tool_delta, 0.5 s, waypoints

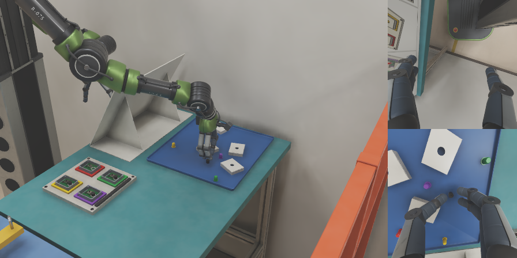R 59 789 1186, 3 99 -15, -44 -12 -89, 19, tips 0 -18 146, 12 17 146, -12 17 147. L -376 750 1517, 11 99 -4, -93 12 35, 126, tips 0 75 145, 12 -74 147, -12 -74 147. Base. Camera 1695, 0 50 86, 100 -1 0

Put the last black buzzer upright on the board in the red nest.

R496497522500500500499t500500500i500500500m500500500 L500500500500500500500 B500500500
